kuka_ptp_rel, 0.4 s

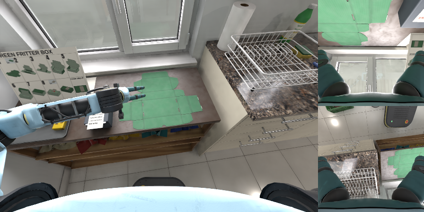R joints 22 143 -24 104 -40 85 79, 318 -476 1182, 2 2 -100, -3 100 2, 112, tips 19 -94 113, 19 94 113, -19 94 113, -19 -94 113. L joints 59 51 -80 126 21 -83 -6, 507 169 931, 70 9 -71, -13 99 0, 112, tips 19 94 113, 19 -95 113, -19 -95 113, -19 95 113. Torso joints 710. Base. Head 0 56. Camera 123 -1 1398, 56 0 -83, 0 -100 0

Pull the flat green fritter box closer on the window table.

R: PTP_REL {A1 2.27, A2 -10.84, A3 -2.79, A4 4.46, A5 8.20, A6 -19.44, A7 -14.85}
L: PTP_REL {A1 -0.04, A2 -0.06, A3 -0.03, A4 -0.01, A5 -0.07, A6 -0.03, A7 0.05}
SET_torso({t1 0.8})
